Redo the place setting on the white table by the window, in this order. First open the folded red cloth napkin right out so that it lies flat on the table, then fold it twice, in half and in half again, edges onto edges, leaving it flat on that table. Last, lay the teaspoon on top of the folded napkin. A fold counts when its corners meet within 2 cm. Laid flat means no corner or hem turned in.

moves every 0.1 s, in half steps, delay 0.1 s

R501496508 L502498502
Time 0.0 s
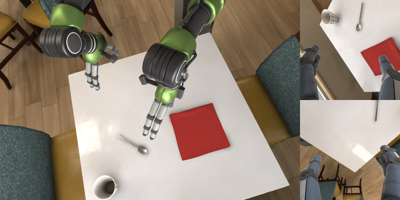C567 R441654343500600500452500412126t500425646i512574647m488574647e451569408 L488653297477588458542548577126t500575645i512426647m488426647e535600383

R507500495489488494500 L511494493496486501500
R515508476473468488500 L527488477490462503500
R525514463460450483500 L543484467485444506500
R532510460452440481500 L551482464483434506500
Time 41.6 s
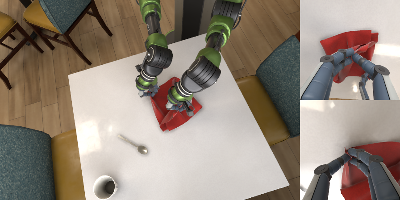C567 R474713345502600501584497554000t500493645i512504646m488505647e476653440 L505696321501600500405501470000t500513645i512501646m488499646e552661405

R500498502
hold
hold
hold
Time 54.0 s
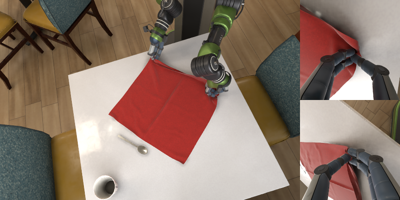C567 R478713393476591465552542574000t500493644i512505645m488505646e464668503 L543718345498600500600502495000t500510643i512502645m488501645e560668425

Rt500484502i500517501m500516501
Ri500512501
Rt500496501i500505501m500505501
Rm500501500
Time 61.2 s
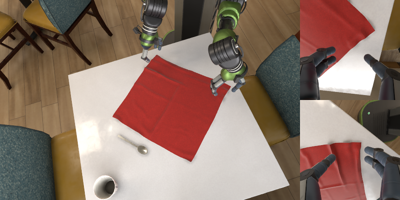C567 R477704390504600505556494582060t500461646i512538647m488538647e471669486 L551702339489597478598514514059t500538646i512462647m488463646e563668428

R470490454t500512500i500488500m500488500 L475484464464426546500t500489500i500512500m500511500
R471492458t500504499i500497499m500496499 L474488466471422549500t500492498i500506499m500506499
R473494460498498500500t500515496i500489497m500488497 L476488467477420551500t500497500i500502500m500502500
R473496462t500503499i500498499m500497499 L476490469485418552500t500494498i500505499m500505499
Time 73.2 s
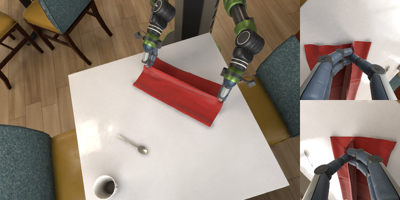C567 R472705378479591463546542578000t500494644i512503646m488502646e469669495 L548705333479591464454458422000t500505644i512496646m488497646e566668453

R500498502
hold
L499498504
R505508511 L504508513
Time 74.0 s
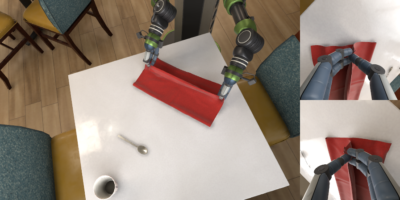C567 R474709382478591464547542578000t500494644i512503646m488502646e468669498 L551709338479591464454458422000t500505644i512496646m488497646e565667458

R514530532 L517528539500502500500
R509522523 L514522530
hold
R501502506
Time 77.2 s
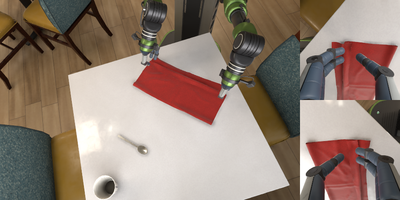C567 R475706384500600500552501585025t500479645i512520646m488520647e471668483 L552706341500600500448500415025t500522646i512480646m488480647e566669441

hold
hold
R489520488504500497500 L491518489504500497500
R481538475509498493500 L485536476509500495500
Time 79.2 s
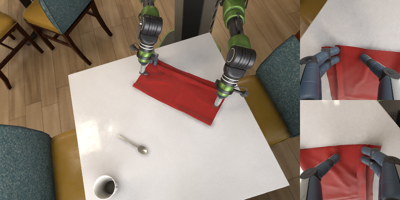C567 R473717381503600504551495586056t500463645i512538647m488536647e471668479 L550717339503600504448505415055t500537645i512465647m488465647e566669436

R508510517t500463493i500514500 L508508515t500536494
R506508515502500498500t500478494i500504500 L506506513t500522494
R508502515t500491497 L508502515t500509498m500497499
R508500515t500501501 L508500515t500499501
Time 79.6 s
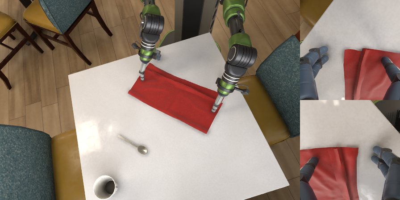C567 R474719383503600504552495586119t500421639i512557646m488555647e471668482 L552719341503600505448506415118t500578639i512444647m488444647e566669439

R510500517t500507503m500502499 L508498517t500493504
R508500515t500512505m500501500 L508498515t500488505
R508500515t500515505 L508500515t500486505
R508502515t500516505 L508502515t500485504
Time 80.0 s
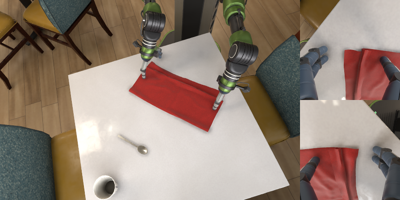C567 R476718386503600504551495586114t500426641i512557646m488557647e471668484 L553718343503600505448506415113t500573642i512443647m488443647e566669441

R508504513t500515504 L508504513t500485504
R507504511t500514503 L507502511t500486503
R503494508t500513503 L505494509t500487503
R501478506t500511502 L503478506t500489502
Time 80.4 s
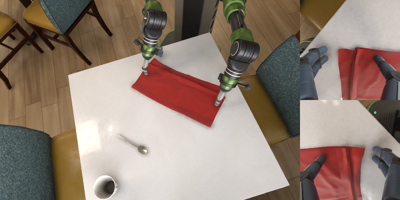C567 R477717388503600503552496586099t500441645i512557646m488557647e470669486 L554717345503600504448505415098t500559646i512443647m488443646e566669443

R499444504t500508502 L501444504
R500414502t500501500 L500414502t500499500
R502426502t500496499 L500426502t500504499
R502460502t500494499 L500458502t500505499
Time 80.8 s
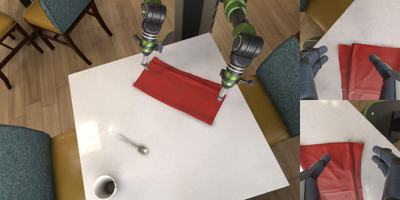C567 R477706388503600504552495586094t500446646i512557646m488557647e471668484 L554706345504600505448506415093t500554646i512443647m488443646e566669442

Lt500504499
hold
hold
R496500497t500503500i500495500m500496500 L496502497t500496500i500504500m500505500
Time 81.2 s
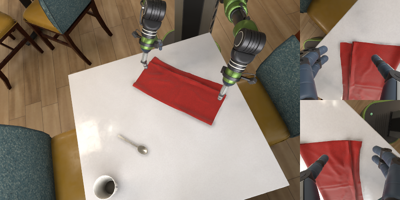C567 R477705388503600505551494586098t500442646i512557646m488557647e471668483 L554705345504600505448506415097t500557646i512443647m488443646e566669441

R493502493t500511500i500487500m500489500 L493502493t500488500i500512500m500512500
R491502489i500487500m500489500 L489504488t500488500m500512500
R492504487t500510500i500488500m500489500 L489504488498500502500t500488500i500512500m500512500
R492506487t500511500i500488500m500488500 L491506489t500488500i500512500m500512500
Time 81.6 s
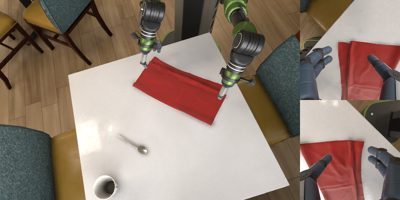C567 R476705386503600505551494586075t500453646i512544646m488546647e471668482 L553706343503600505448506415072t500545646i512455647m488456646e566669439

R493506489t500511500i500488500m500488500 L491506489t500488500i500512500m500512500
R493506489t500511499i500488500m500488500 L491506491t500488500i500512500m500512500
R493506489t500512499i500488500m500488500 L493506491t500488500i500512500m500512500
R493508491498502502500t500512500i500488500m500488500 L493508491t500488500i500512500m500512500
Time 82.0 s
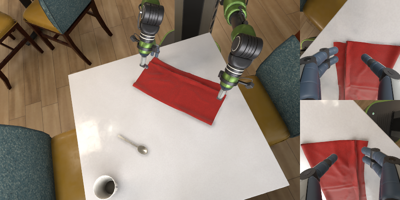C567 R475707384503600505551494586051t500465646i512531647m488533647e471668480 L552707341503600505448505415047t500532646i512468647m488468647e566669438

R493510491t500511500i500495500m500493500 L493508491t500496499i500503499m500503499
R495510493t500505500i500495500m500494500 L493508493t500486495i500511497m500511497
R495510493t500501500i500499500m500498500 L493510495t500498500i500502500m500501500
R495510493t500505499i500495499m500495499 L495510495t500490497i500509498m500508498
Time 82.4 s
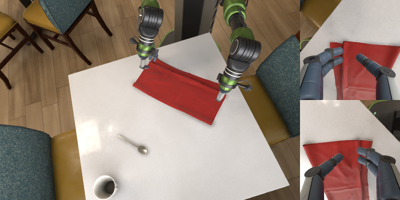C567 R474709382503600504552495585030t500476645i512522646m488523647e471668479 L550709339503600505448506415022t500518643i512479645m488480645e566669436

R495510493t500502500i500499500m500498500 L495510495498498502500t500504502i500500501m500499501
R497512494t500505499i500496499m500496499 L497510496t500497500i500503500m500503500
R497512496t500499500i500500501m500500501 L497512496t500505503i500497502m500498502
R497512496m500501500 L497512496t500504501i500498501m500498501
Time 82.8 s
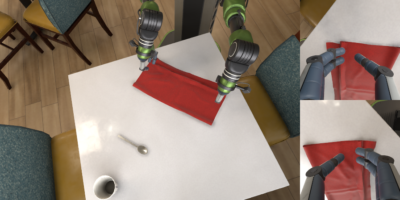C567 R473711380503600504552495585023t500480645i512520646m488520646e471668478 L550711338502600504449505414020t500518645i512481646m488481646e566669436

R496512497m500501500 L497512496t500504501
R498514498i500501500 L496512497
R498514500 L498514500
R498512500 L498512502
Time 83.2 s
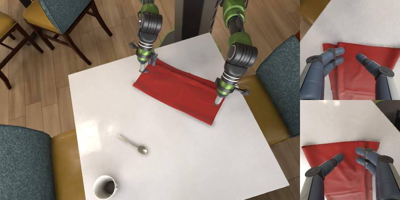C567 R472713379503600504552495585026t500478645i512521647m488521646e471668478 L549713337502600504449505414026t500522645i512479647m488479646e566669435

R498512500 L500512502
R500514502 L500514502
R500516502 L500516502
R500518502 L500518502
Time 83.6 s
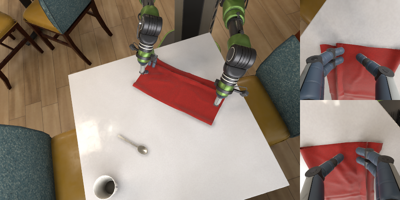C567 R472716379502600504552495585026t500478645i512521647m488521646e471668478 L549716337502600504449505414026t500522646i512479647m488479646e566669436

R500518502 L500516502
L500512502
Rt500500501
hold
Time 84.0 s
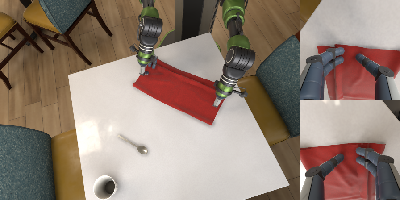C567 R472718379502600503552496585026t500478645i512521647m488521646e471668478 L549718337502600503449504414025t500521645i512479647m488479646e566669436

hold
R505506509500500500500t500489501i500510500m500509500 L505506509500500500500t500511501i500490500m500492500
R508506515498500502500t500478500i500520499m500517500 L508506515500500502500t500523500i500479499m500483500
R510506517t500475500i500522499 L510506517498500502500t500525500i500477499
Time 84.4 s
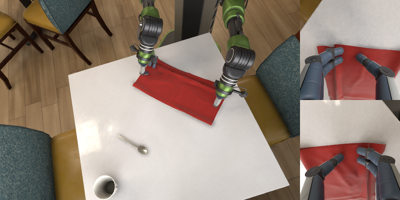C567 R473718380502600502552497585040t500472645i512529647m488528647e471668479 L549718338502600502449503414039t500528645i512471646m488472647e566669437

R508506515t500478500i500518499 L508506515t500523499i500481499
R506506513t500485499i500508499m500506500 L506504513t500515499i500495500
R507504511i500498500 L507504511t500505500m500501500
R505504511500500500500t500505500i500494501m500497500 L505502509t500489501i500509501m500505500
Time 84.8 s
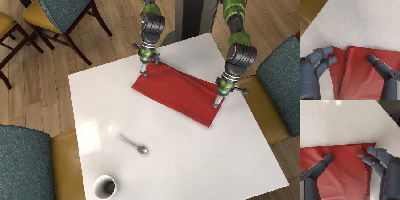C567 R474718382501600502552498585071t500452644i512544646m488535646e471668481 L551718340501600501449502414071t500549644i512457646m488465646e566669440

Rt500519499i500488500m500490499 L505502509t500476498i500515499m500512498
R503504508t500529496i500482498m500483497 Lt500467494i500521497m500519496
Rt500526495i500483497m500483496 Li500518497m500516497
Rt500514497i500488498m500488498 Lt500488499i500511499m500510499
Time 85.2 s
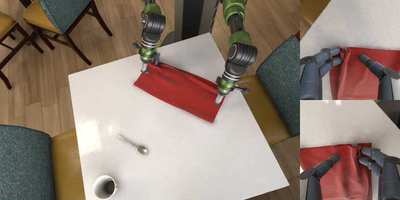C567 R475718383501600501552498585029t500478641i512527644m488521643e471668482 L551718341501600502449502414022t500518640i512476644m488481643e566669441

R500500502t500504501i500494500m500493500 Lt500514505i500493502m500488503
Rt500498503i500498501m500497502 Lt500524506i500483503m500478504
Rt500497503i500500502m500500502 Lt500522504i500481503
Lt500518502i500489501
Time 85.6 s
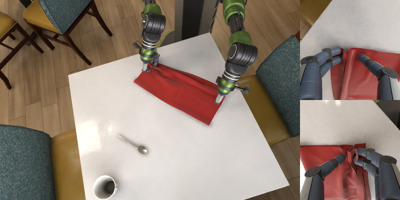C567 R475718383501600502552498585020t500481642i512522645m488515644e471668482 L551718341501600502449502414045t500530645i512468646m488469647e566669441

Rt500497502m500501502 Lt500513501i500497500
Ri500501501
Lt500506500
Lt500503500
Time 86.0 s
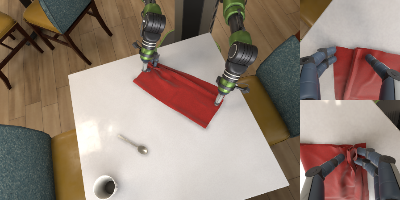C567 R475718383501600501552498585022t500480644i512523646m488515646e471668482 L551718341501600501449501414064t500543646i512462647m488462647e566669441

hold
Lt500500501
Rt500498501 Lt500499500m500499499
Lt500498500
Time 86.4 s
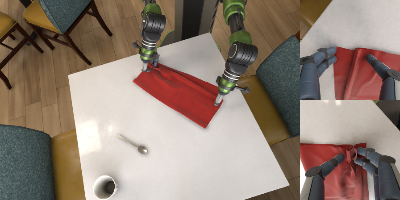C567 R475718383501600501552498585023t500480644i512523646m488515646e471668482 L551718341501600501449501414065t500544646i512462647m488462647e566669441

Lt500498500
Lt500497500
hold
Ri500513500m500512501 Lt500496501
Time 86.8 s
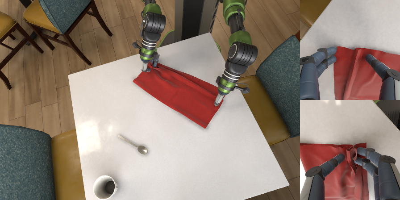C567 R474718383501600501552498585023t500480644i512523646m488515646e471668482 L551718341501600501449501414064t500542645i512462647m488462646e566669441

Ri500523502m500519502 Lt500496501
Ri500523501m500523503 Lt500495501
Ri500523500m500523502 Lt500496500
Ri500520499m500523501 Lt500496500
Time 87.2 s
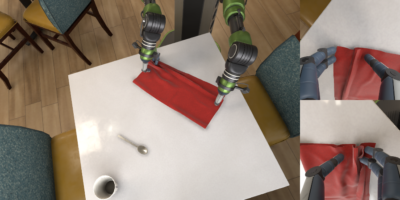C567 R474717383502600501552498585045t500478645i512547648m488533647e471668482 L551718340501600501449501414061t500540646i512462647m488462646e566669441

Ri500516499m500522500
Ri500509499m500517499 Lt500497500
hold
hold
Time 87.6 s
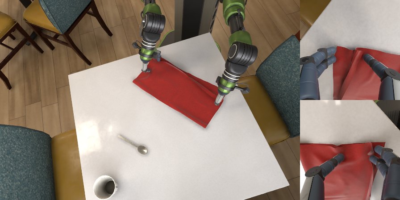C567 R474718383501600501552498585063t500478645i512562647m488554647e471668482 L551718340501600501449501414060t500538646i512462647m488462646e566669441

hold
Lt500499500
hold
hold
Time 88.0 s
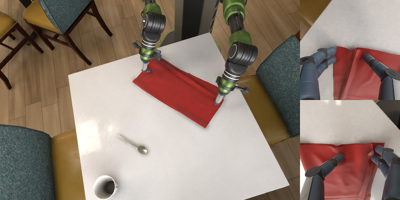C567 R474718383501600501552499585064t500478645i512562647m488556647e471668482 L551718341501600501449501414059t500538646i512462647m488462646e566669441

hold
hold
hold
R501492504 L499492504t500499500
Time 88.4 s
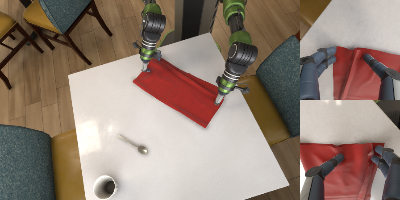C567 R474718383501600501552499585064t500478645i512562647m488556647e471668482 L551718341501600501449501414060t500538645i512462647m488462646e566669441

R503480506 L499480504t500500499
R503478506 L499478504t500501500
hold
hold
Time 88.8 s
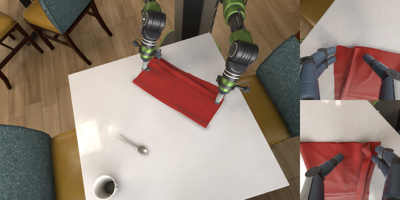C567 R475715383501600502552498585064t500478645i512562647m488556647e471668483 L551715341501600502449502414060t500538645i512462647m488462646e566669441

R500498502
hold
hold
hold
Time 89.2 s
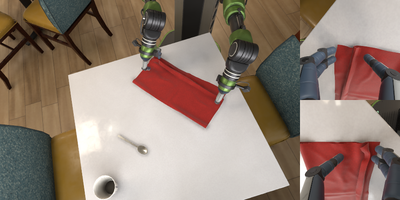C567 R475715383501600502552498585065t500478645i512562647m488556647e471668483 L551715341501600502449502414060t500539645i512462647m488462646e566669441

R500490502i500492500m500492500 L502490502500502500500t500492500i500508500m500508501
R500482502500502500500i500488500m500488500 L503482504500504500500t500488500i500512500m500512501
R500480500502504500500i500488500m500488500 L503480504500506500500t500488500i500512500m500512500
R502486500502506500500i500488500m500488500 L502486502500506500500i500507500
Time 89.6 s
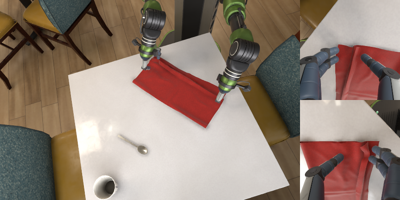C567 R475713383501600502553498585054t500478645i512552647m488546647e471668482 L551713341501600502447502415040t500529646i512472647m488471647e566669440

R504492497i500488500m500488500 L498492500500506500500t500491498i500507498m500507498
R507496495500504498500i500488500m500488500 L496496497500506500500t500497500i500504500m500503500
R509498491500504498500i500488500m500488500 L493498495t500494499i500505499m500504500
R514498488500504498500i500488500m500488500 L491498491500504500500t500485495i500512497m500512497
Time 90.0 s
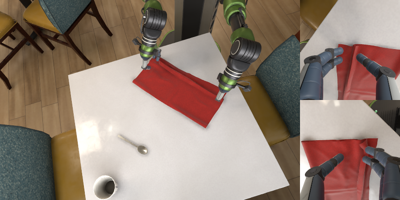C567 R476712382502600503555497583042t500478645i512539647m488533647e471668481 L551712341501600502444502417029t500523645i512477646m488477646e566669440

R518498484500504500500i500488500m500493500 L487498488500504500500t500499500i500501500m500501500
R521498481502506500500i500488500m500495500 L486498484500504500500t500505502m500498501
R524500475t500503500i500499500 L482498481500504500500i500495502
R528500471500506498500t500509497i500496498m500492498 L481498479500504500500
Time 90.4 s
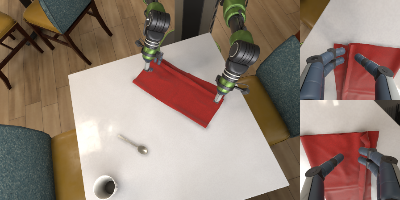C567 R479712379502600503558496582030t500478645i512526647m488524647e472668477 L549712338501600502442503418023t500520645i512480646m488480646e566669437

R530500470500504498500t500501500i500498500m500499500 L479498477500504500500
R530498470500504500500t500504499i500493499m500495499 L479498477500504500500
R521498479500502500500t500494502i500497501m500501501 L484498482
hold
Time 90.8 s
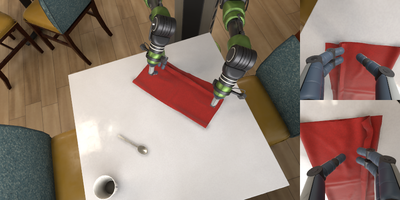C567 R485712373502600504560496580022t500482644i512521646m488519646e475666469 L545712333502600503440503420026t500522645i512479647m488479646e565668431

hold
hold
Rm500501500
hold
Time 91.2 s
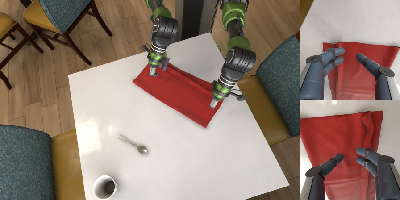C567 R485712373503600504560495580027t500477646i512522647m488521647e475666469 L545712333502600502440503420026t500522645i512479647m488479646e565668431

R500502514 L499502504
R502506533498500502500 L499506506
R502512547 L501512508
R502514545496500501500 L501514508
